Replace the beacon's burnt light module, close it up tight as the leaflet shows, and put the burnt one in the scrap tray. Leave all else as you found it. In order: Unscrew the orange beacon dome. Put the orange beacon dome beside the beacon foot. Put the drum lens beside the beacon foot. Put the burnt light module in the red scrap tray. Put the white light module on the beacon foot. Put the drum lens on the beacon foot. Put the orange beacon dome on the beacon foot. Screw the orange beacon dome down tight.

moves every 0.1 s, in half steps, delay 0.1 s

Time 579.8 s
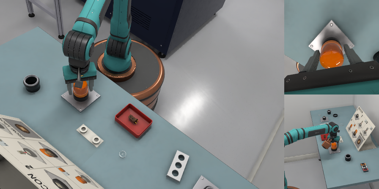C552 R474706404500600500407499462068

R501498503500386500500
R501496503500374500500
R501496503500368500500
R501496503499364502500
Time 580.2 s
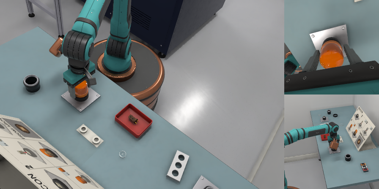C552 R474706404500600500444500417068

R501498503499364502500
R501498503499364502500
R501498503499364502500
R499496502500364500500
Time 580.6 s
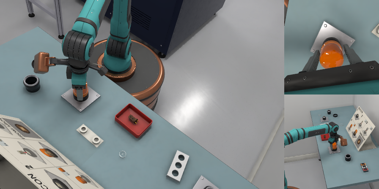C552 R474706404500600500518500402068

R501496503500364500500
R501496503500364500500
R501496503500364500500
R499496504498364499500
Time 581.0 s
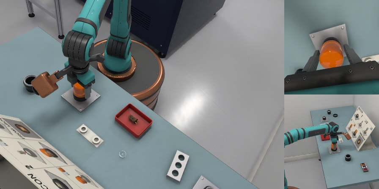C552 R474706404499600500581501442068

R499496504498364499500
R499498504498364499500
R501498503500364500500
R501498503500364500500
